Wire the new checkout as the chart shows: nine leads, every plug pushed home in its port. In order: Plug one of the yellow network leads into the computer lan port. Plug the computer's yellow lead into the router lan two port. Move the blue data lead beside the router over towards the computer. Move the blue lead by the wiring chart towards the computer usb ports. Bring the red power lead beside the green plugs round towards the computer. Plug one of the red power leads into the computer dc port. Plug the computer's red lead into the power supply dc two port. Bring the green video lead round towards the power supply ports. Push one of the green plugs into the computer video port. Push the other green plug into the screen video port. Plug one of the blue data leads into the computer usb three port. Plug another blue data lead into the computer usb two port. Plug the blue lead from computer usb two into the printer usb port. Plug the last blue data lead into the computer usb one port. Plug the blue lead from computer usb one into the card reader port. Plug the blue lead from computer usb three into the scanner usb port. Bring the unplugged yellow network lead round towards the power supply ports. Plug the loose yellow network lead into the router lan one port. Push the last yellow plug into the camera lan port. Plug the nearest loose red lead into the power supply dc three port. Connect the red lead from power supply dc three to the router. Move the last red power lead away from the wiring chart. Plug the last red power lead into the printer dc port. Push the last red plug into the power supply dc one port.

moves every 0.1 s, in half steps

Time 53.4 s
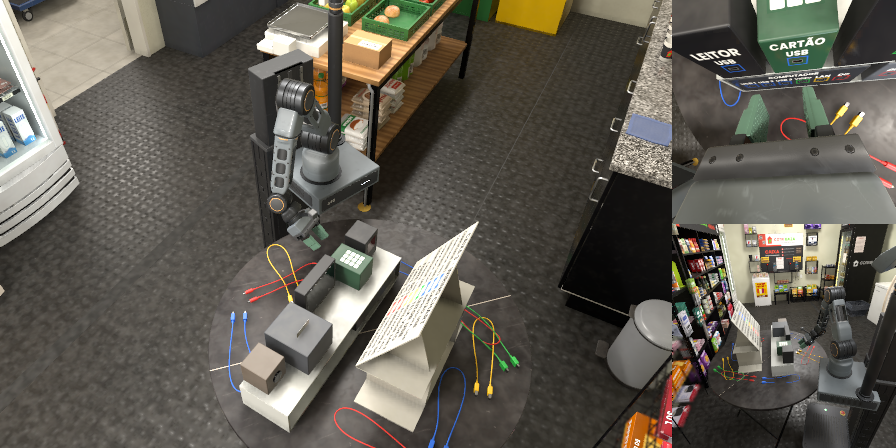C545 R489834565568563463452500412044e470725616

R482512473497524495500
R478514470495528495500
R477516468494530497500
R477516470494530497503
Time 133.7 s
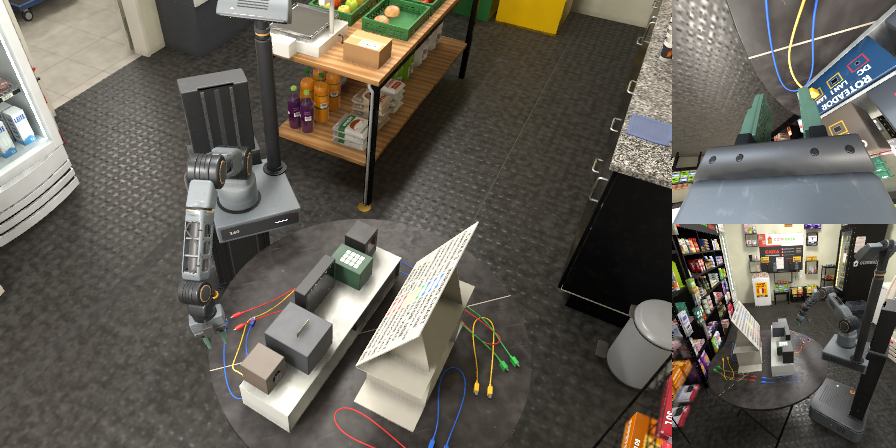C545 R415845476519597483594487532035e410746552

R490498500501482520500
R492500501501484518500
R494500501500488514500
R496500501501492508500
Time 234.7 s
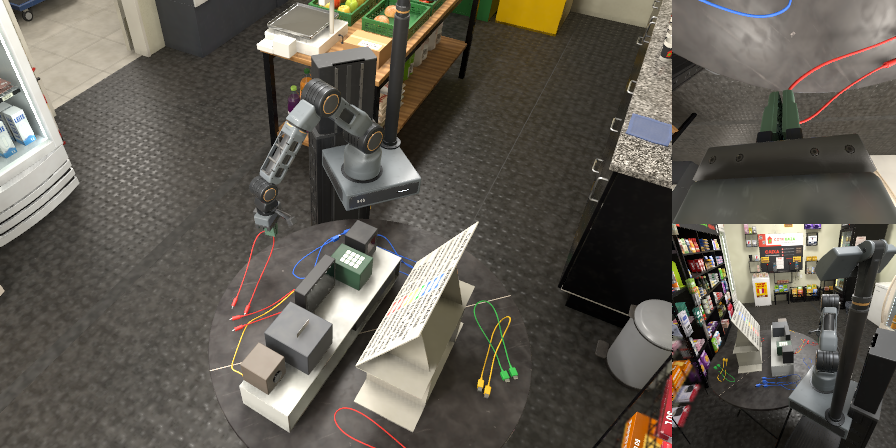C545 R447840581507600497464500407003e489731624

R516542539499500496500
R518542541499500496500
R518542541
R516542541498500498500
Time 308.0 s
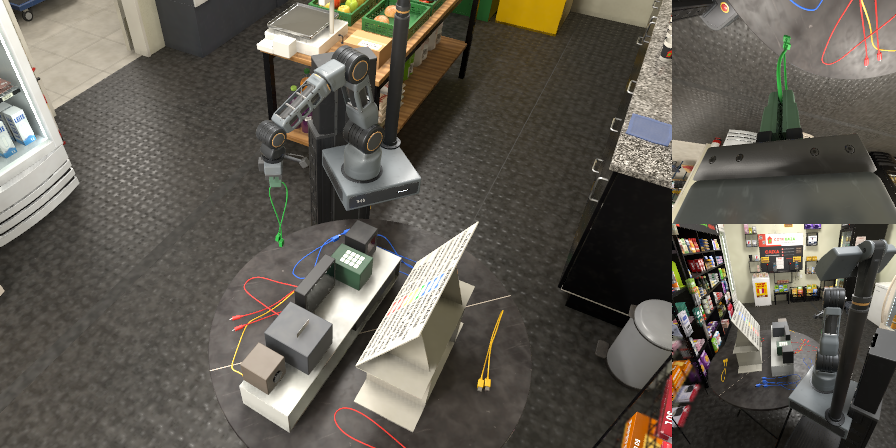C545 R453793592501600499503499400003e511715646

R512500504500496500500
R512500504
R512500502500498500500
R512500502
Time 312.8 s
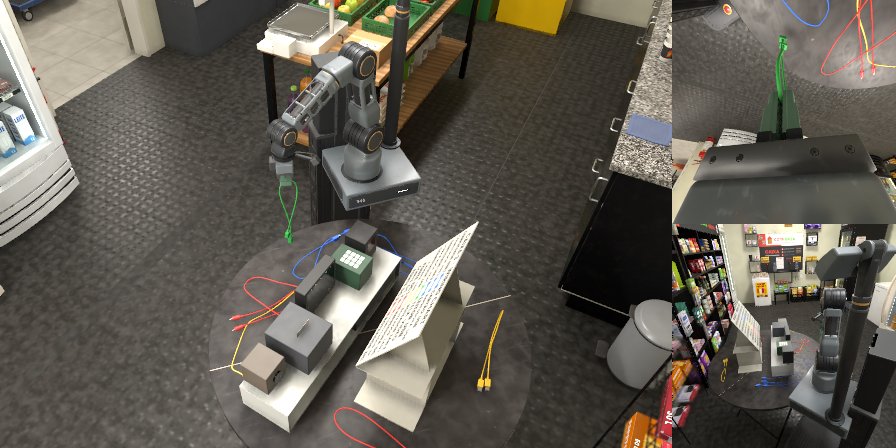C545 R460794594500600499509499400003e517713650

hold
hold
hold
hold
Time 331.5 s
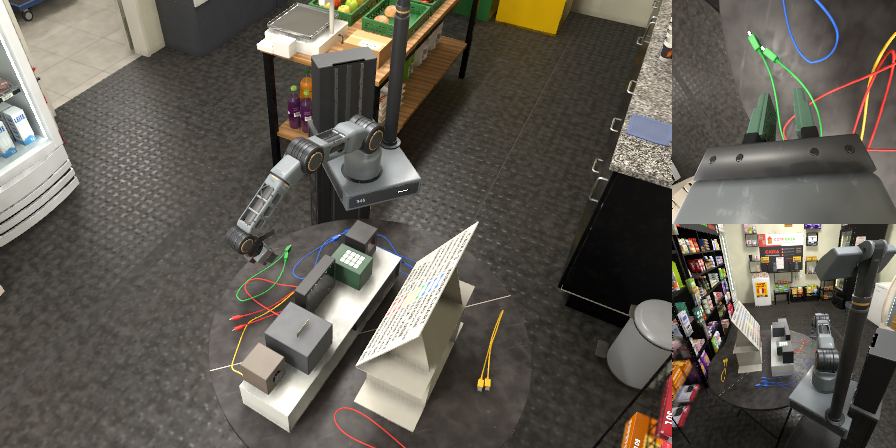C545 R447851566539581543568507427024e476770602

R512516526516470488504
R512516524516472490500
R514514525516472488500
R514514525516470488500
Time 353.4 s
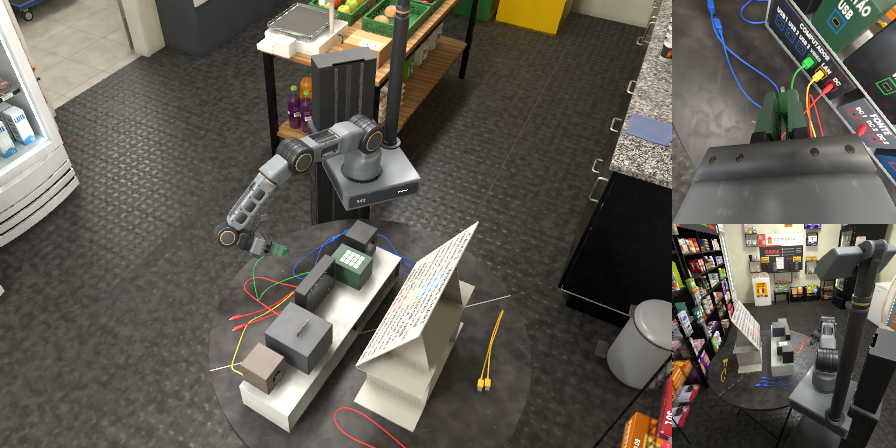C545 R457842563589546505530451418012e468776608

R501478456477526490500
R503482458477526492500
R506490461474524496500
R510496465474524500500
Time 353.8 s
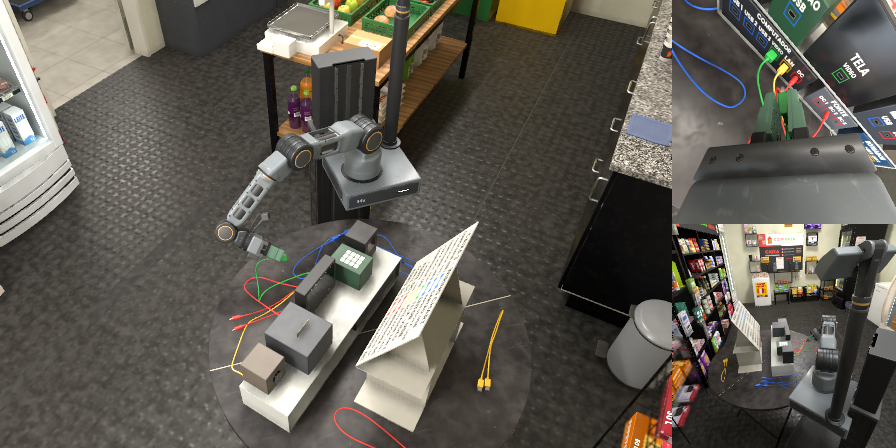C545 R458839554589540480513435425012e467773610

R513500470473524502500
R515504472473522502500
R515506472473522504500
R515504472471522503500
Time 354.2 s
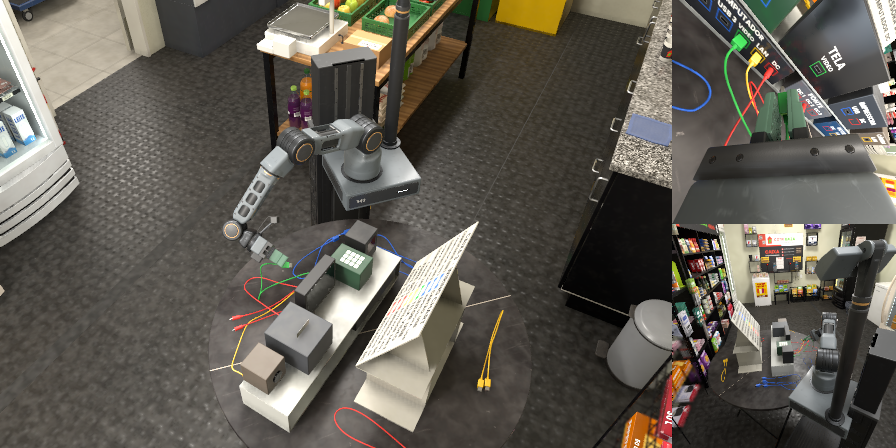C545 R461839547583536457502421439012e469767611

R515502472471522503500
R515502472473522502500
R515500472473522502500
R514500474473522504500
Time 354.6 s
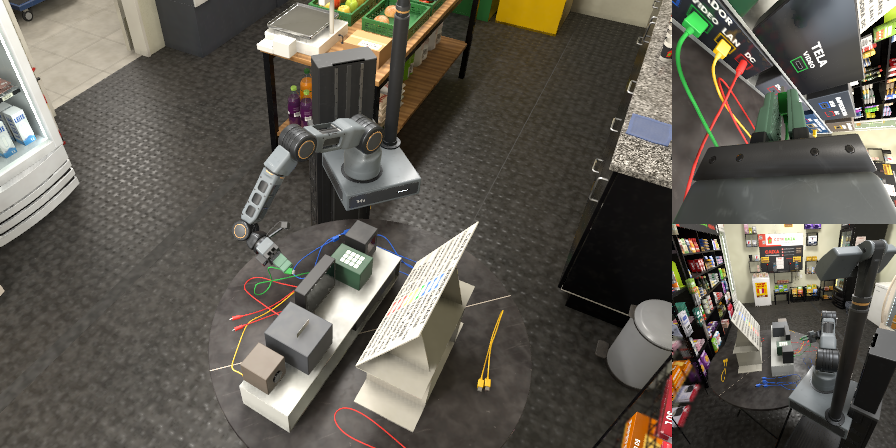C545 R464840541573526437495410458012e470764611

R514500474473522504500
R514500474471522501500
R516502474471522503500
R519502473473520504500
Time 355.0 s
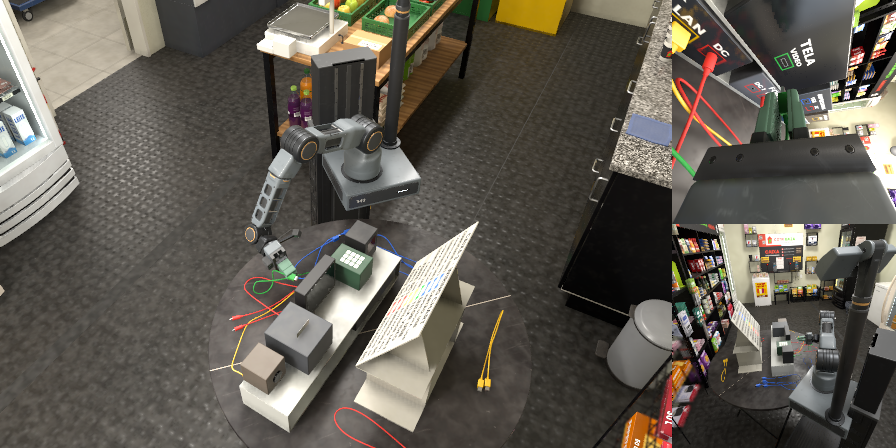C545 R467840535561512421493403479012e472764609

R525504474477518506500
R530506475478516509500
R532506477483514507500
R528506478485510506500
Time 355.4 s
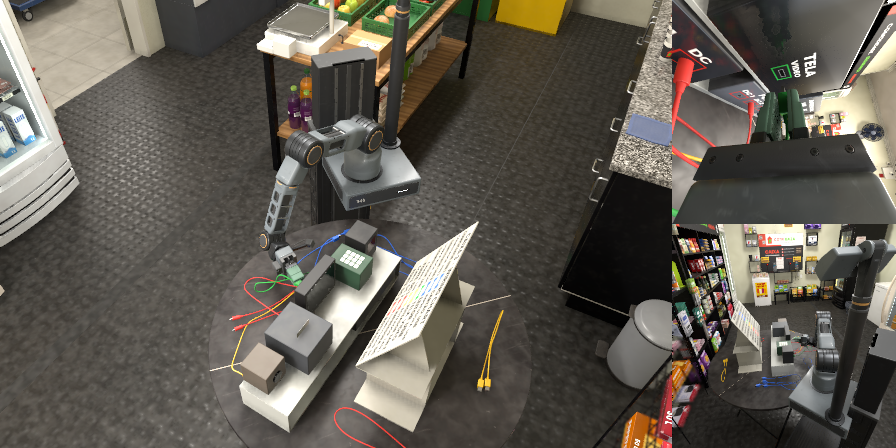C545 R474841530551503414497400495012e476766604

R521504483489508506500
R516502488493506505500
R509500495
hold
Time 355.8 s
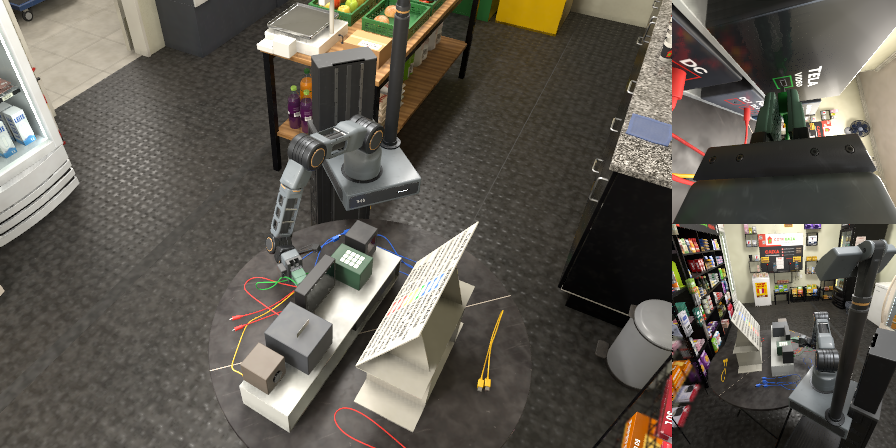C545 R477842528548500412500400499012e478766602

hold
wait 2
R502500498498500500500
R505498497
R507498495
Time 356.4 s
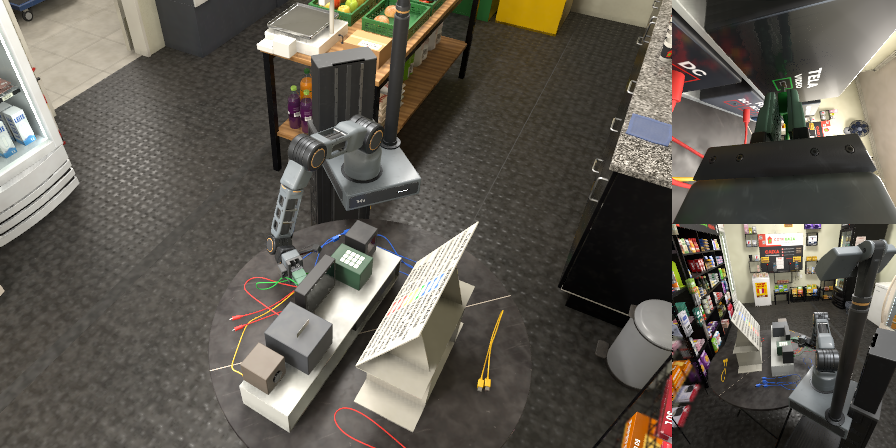C545 R477841527548500412499400500012e478767601

R507500495
R505500497
R505500497
R507500497
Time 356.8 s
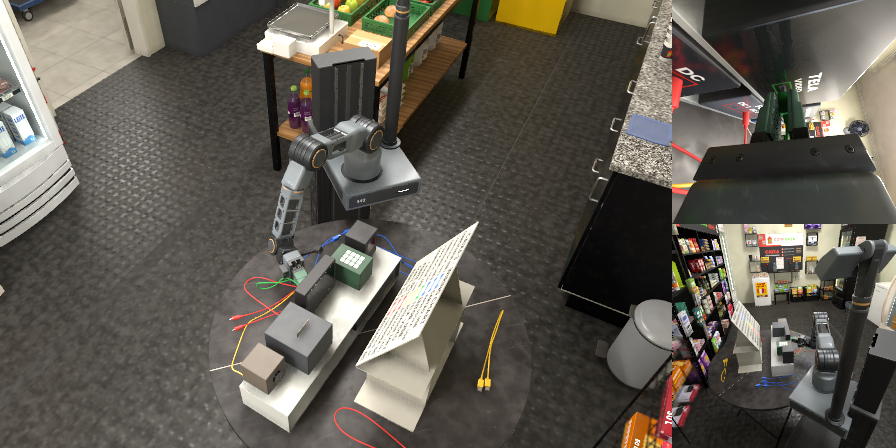C545 R478841526548499412499400500012e479767601

R507500495
R509500495
R509500493
R511500494
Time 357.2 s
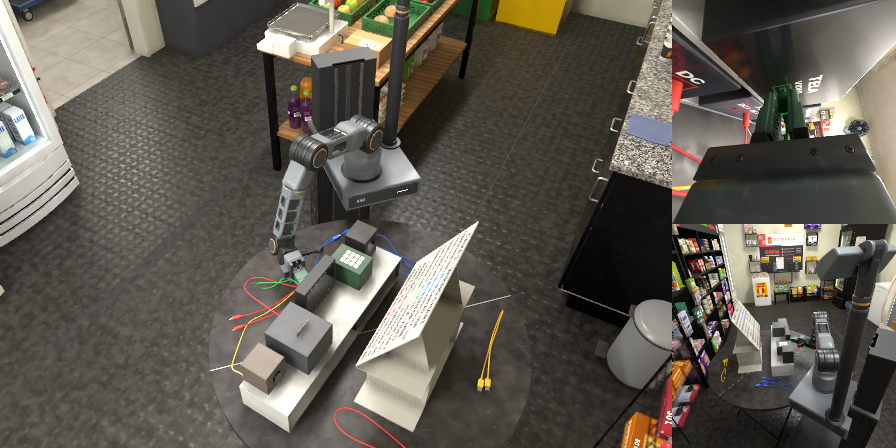C545 R479841526547500412499400500012e480766601

R513500492
R516500490
R516500490
R514500490
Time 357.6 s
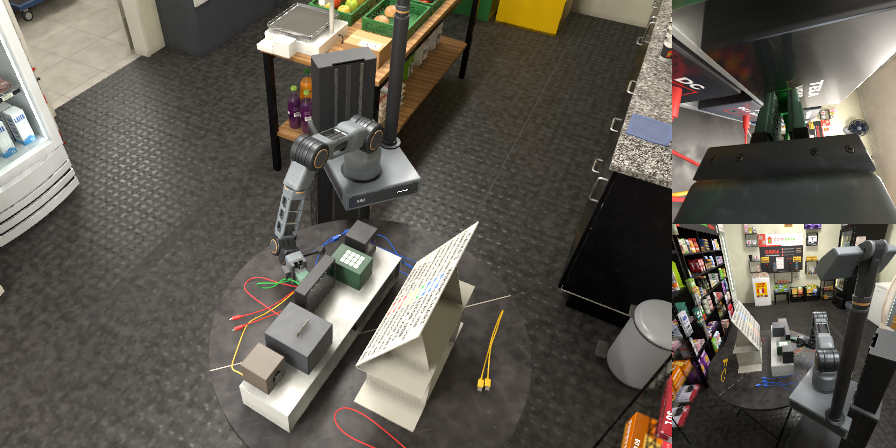C545 R480841525547500412499400500012e480766600

R513502492
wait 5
R511500492
R509500493
R507500495
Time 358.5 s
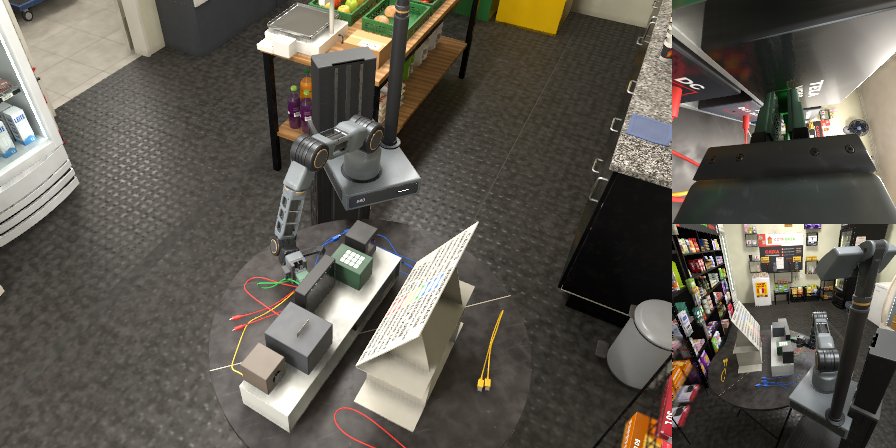C545 R480841525547500412499400500012e480766600

R505500497
R503500496
R502502498
R500502500
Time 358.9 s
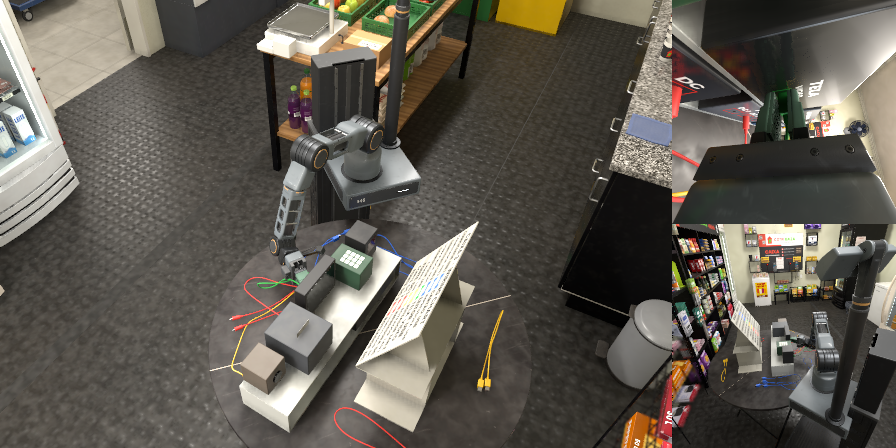C545 R480841525548500412499400500012e480766600

hold
R498502502
hold
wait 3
R500502500502500500515
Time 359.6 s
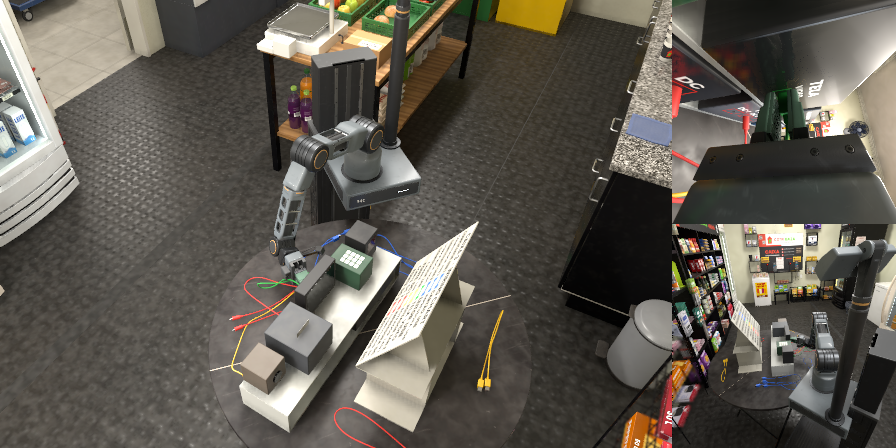C545 R480841525548499412499400500012e480767600

R500502500502500500510
R500502500
hold
hold
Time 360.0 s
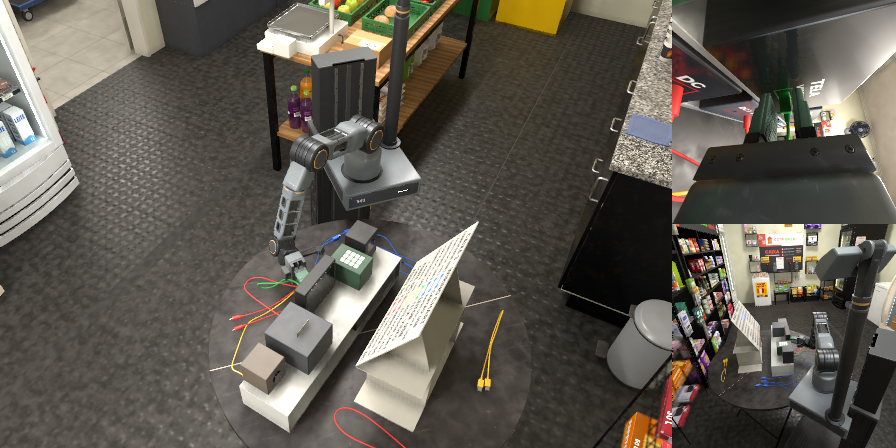C545 R480842525548500412499400500022e480767600

hold
hold
R502498512
R501496529
R497492544500500498500
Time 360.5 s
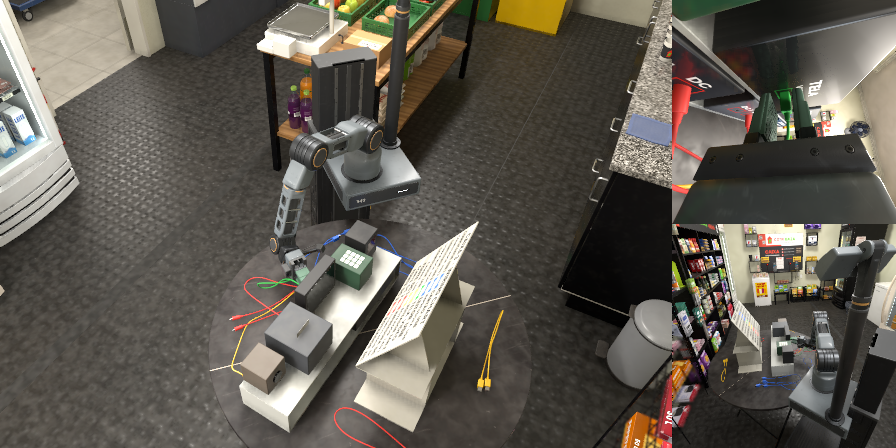C545 R480841528548500412499400499022e479765601

R489488557501500496504
R483486568503500492500
R480484572508498489500
R486488573516492490500
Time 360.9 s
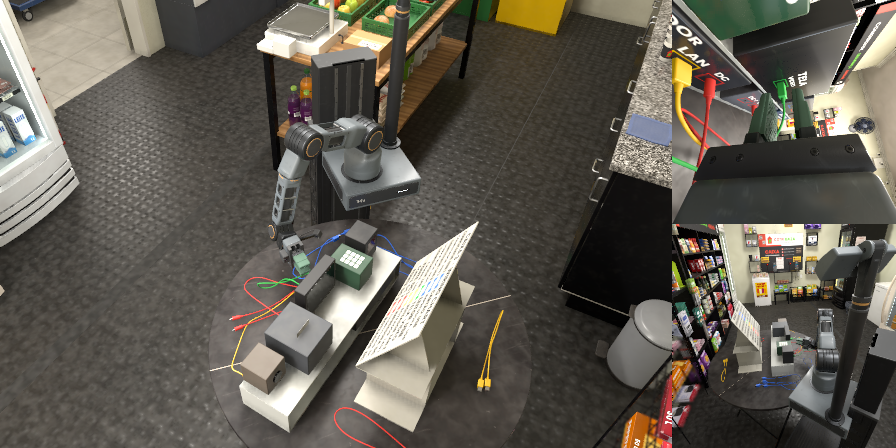C545 R477838543548500412494400496022e475759608

R495494570522488491505
R504500561525484494500
R510504548527480496500
R514506541529480497500
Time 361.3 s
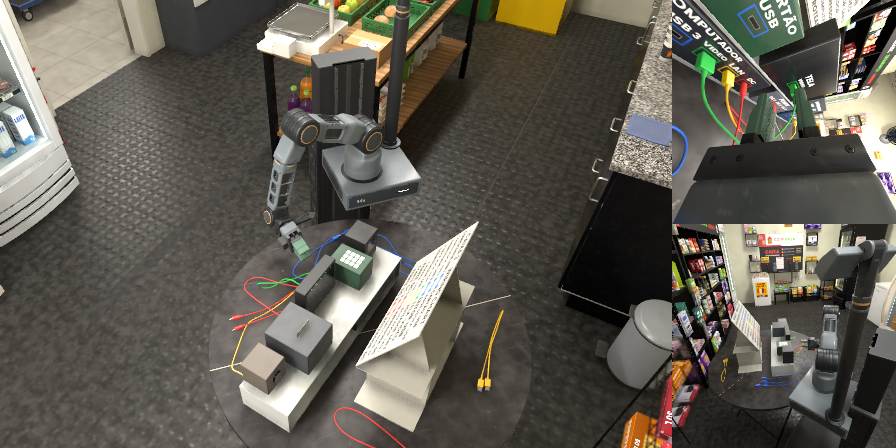C545 R478838556558513420491403477027e473752616

R514508539529480497500
R514508541529480497503
R511508542529478497500
R511506542529478497495
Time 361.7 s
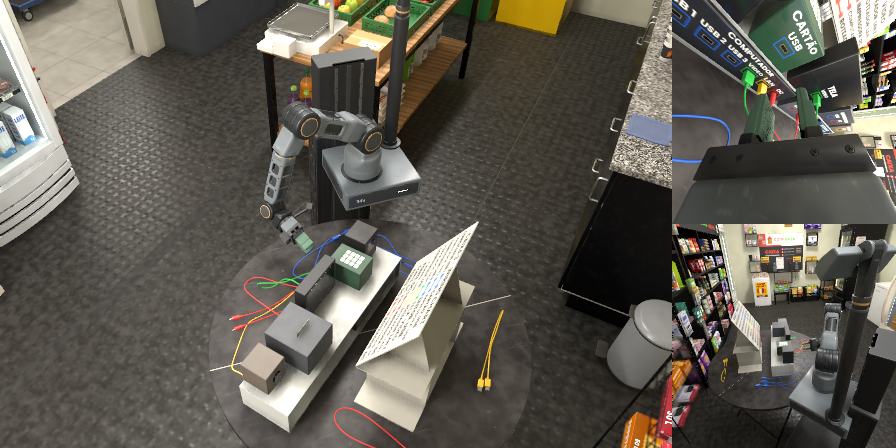C545 R481840566570528434493411455030e473748619

R513504543529480499500
R513504543529480499500
R513506543529480497506
R513508543529480497500
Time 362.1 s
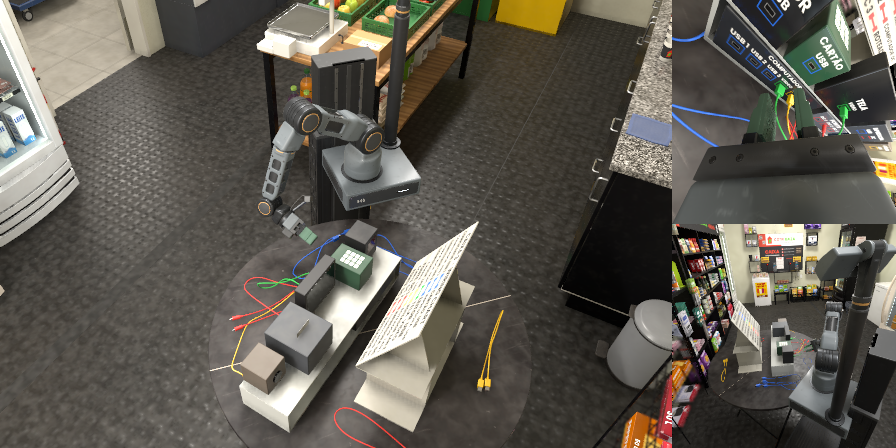C545 R484841575579539453499423436025e474746621

R514510541529480499500
R518512541528480501500
R520516542528480501500
R522520542530480501500
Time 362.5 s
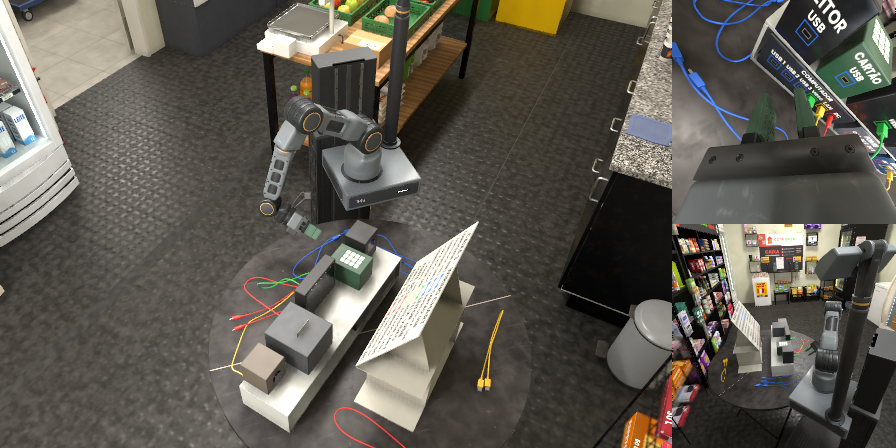C545 R487844585585546474510439422026e475745620

R522524540530482503500
R522526540530482505500
R522528540529482507504
R522526538527482506500
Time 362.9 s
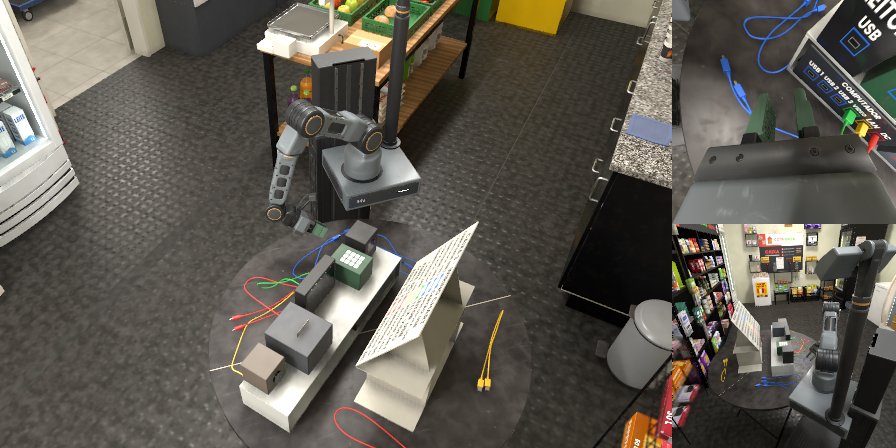C545 R492850594585552498523459412026e476746617

R522526540528482504500
R522526542530482505500
R522526542529482507500
R522526540529482507500
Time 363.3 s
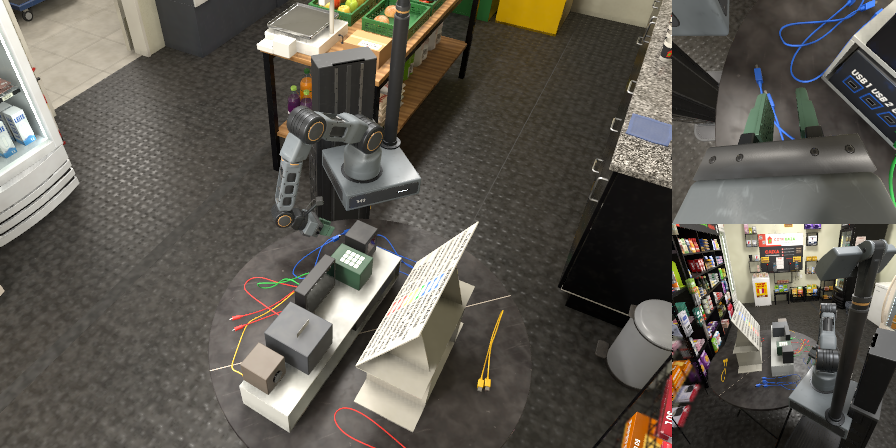C545 R497855603582553521536480409030e478749613

R524528540530482505500
R532530540524484504500
R538530539518488503503
R540528531510494504500
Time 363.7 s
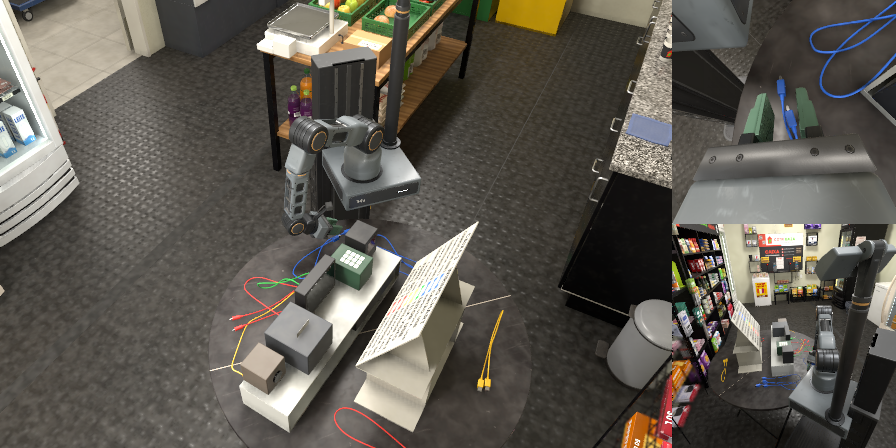C545 R504862612577550540547498412030e479755607

R539524523504498503500
R532518517500500500495
R522514514
R511508508
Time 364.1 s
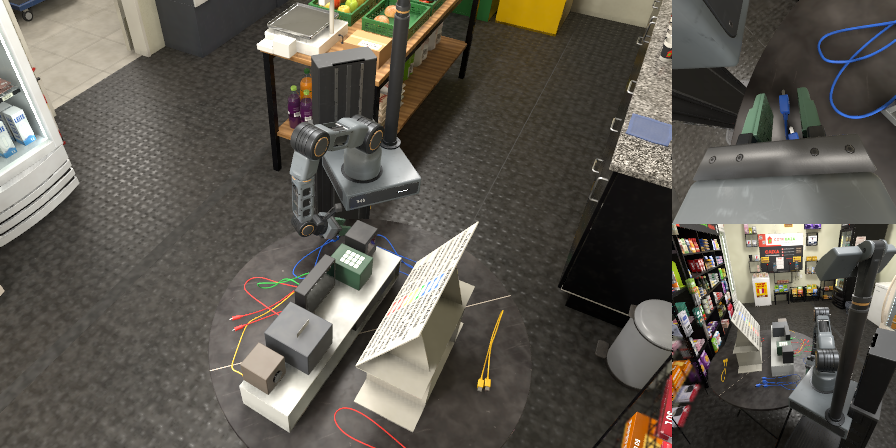C545 R512866616576550541548500412033e481758604

R504502501500500500505
hold
hold
hold
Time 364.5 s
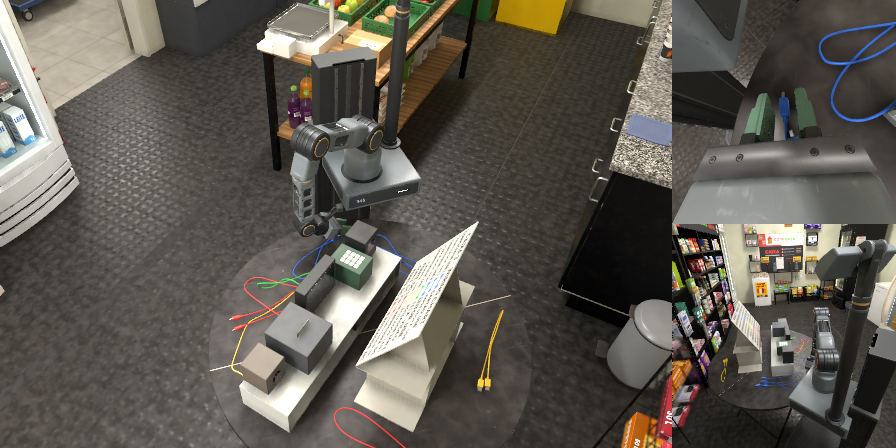C545 R512867616576550542548500412028e481758604

R503506505500504500497
R505512509500506500496
R503514507
R502514502
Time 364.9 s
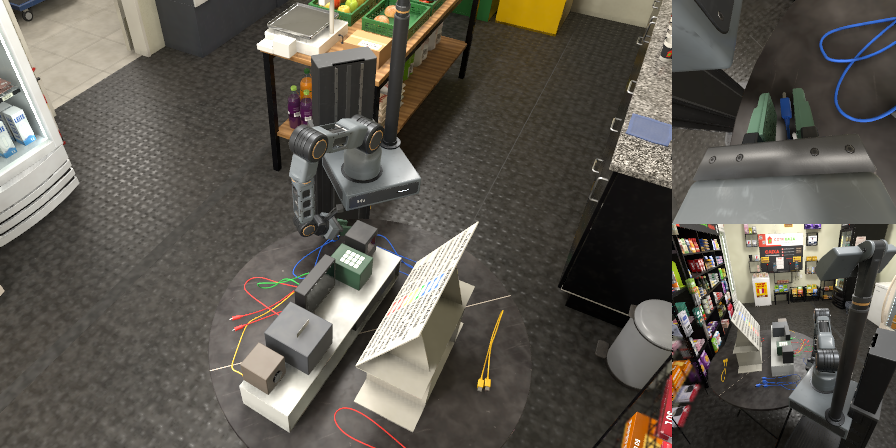C545 R513869617577549539546500411024e479760604

R502514500
R500514500
R498512500
R500508502500500500503
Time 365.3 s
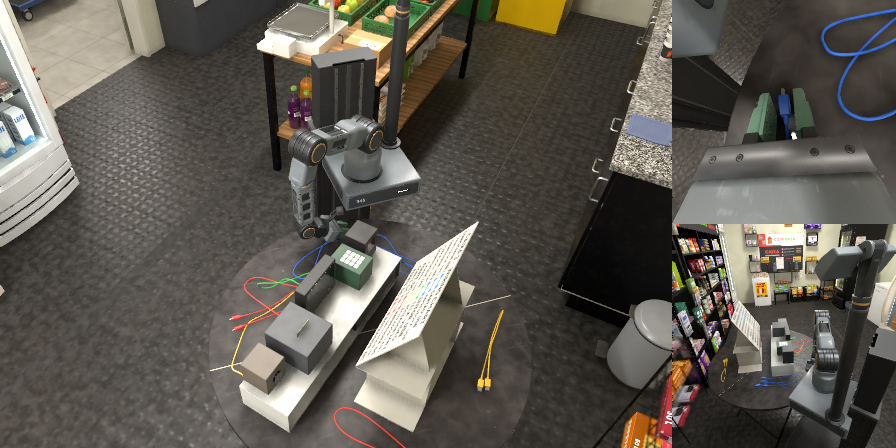C545 R513872617577549540546500411024e479763603

hold
R500500500
hold
R500500500500500500503
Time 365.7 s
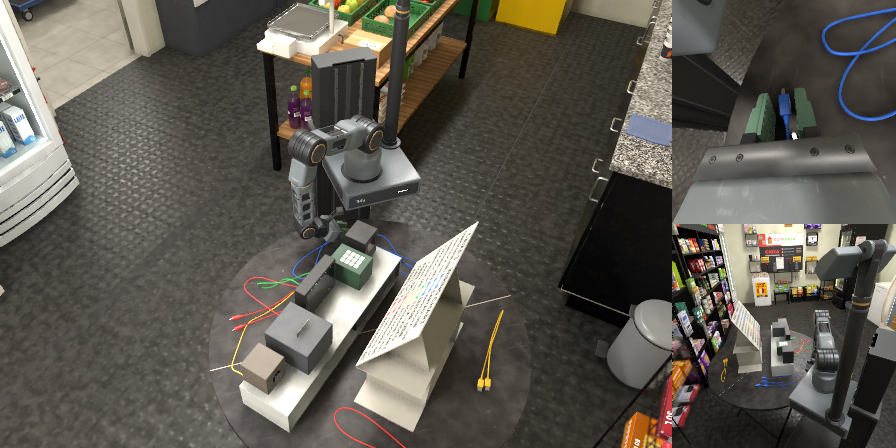C545 R513872617577549540546500411027e479763603

R500500500500500500495
hold
hold
R500500500500500500475
hold
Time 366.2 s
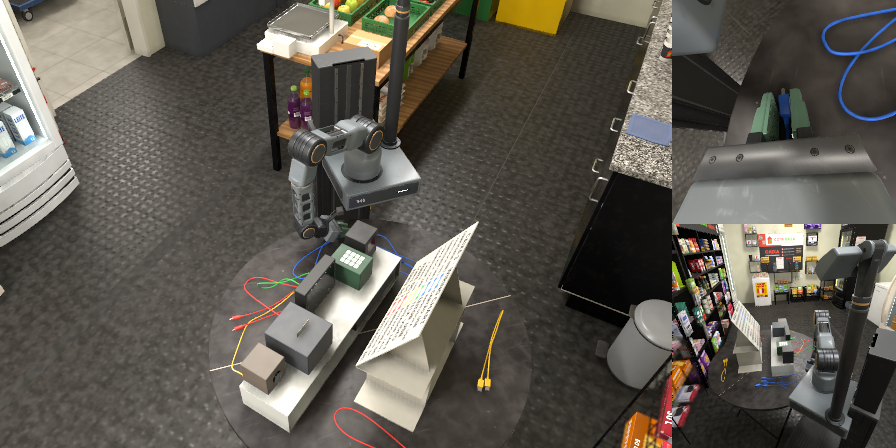C545 R513872617577549540546500411013e479763603

hold
hold
hold
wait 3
R496488497
